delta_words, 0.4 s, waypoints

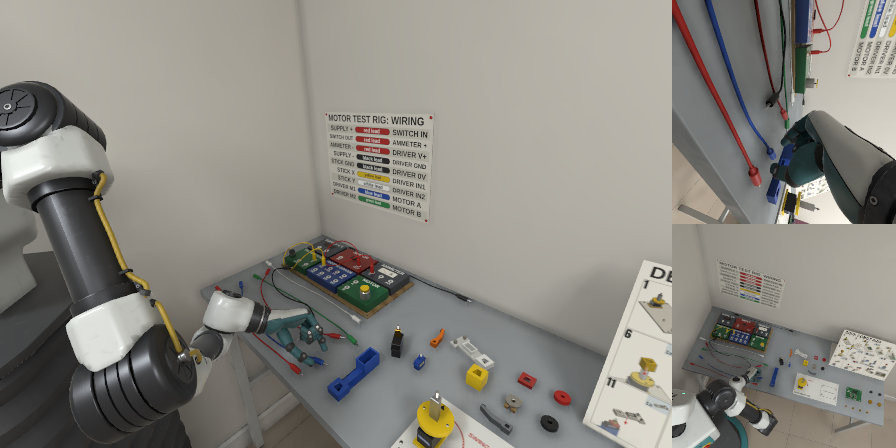R -85 555 547, 61 67 -43, 60 -3 80, 18, tips 15 24 125, 15 70 126, 7 43 73, -10 40 66, -21 40 59. Base. Camera 580, -3 41 91, 100 7 0

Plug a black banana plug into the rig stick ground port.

R left 3 up 23 away 10 tipaway 11 cw 11 tipleft 1 open 1t500500500i500500500m500500500r500499500l500500500 B500500500
